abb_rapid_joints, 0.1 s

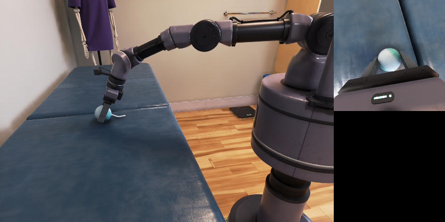R joints -22 85 29 -3 46 141, 731 314 30, 38 26 -89, 68 -73 8, 69. Torso joints 130. Camera 34 811 425, 52 -74 -43, -82 -57 -2
MoveAbsJ [-22.3,84.9,28.6,-3.4,46.2,140.7], vmax, fine, tool0;
g_MoveTo 68.5;
Set_torso [130.0];

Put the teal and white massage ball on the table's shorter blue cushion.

MoveAbsJ [-22.5,81.9,32.7,-3.1,44.9,141.2], vmax, fine, tool0;
g_MoveTo 60.6;
